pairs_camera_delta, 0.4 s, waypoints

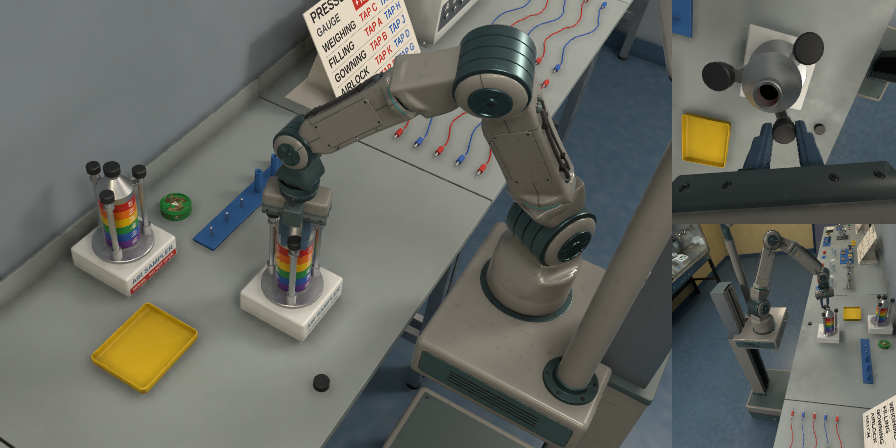R -73 28 1387, -8 70 71, 98 20 -9, 25. Base. Camera 1249, 8 -70 -71

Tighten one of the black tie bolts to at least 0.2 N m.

position x=+1 y=+0 z=+0 rotation rx=-3.7 ry=+31.3 rz=+31.9 grip=-4 | base forward=+0 left=+0 turn_left=+0.0
